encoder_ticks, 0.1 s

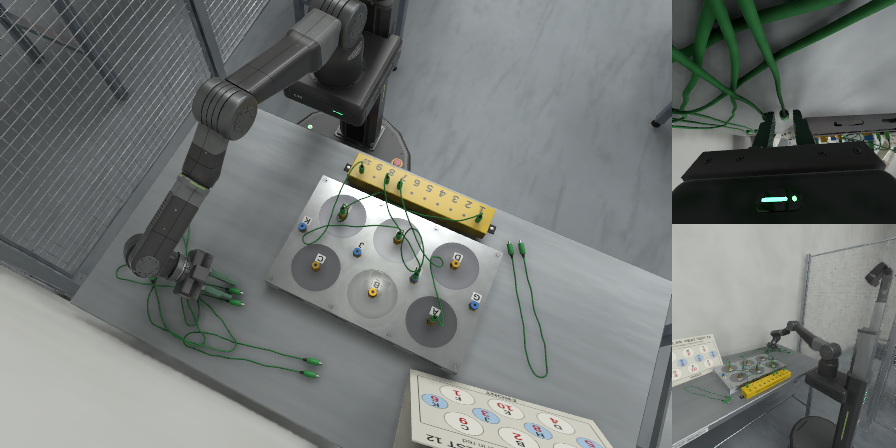R joints 7 82 26 47 92 66, 752 41 17, -15 76 -64, -98 -19 0, 25. Torso joints 489. Base. Camera 909 418 1195, -34 -17 -93, -44 90 0
2123,2976,2342,2588,3092,2797,25,489,0,0,2048

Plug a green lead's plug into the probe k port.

2116,2971,2356,2589,3082,2795,25,489,0,0,2048
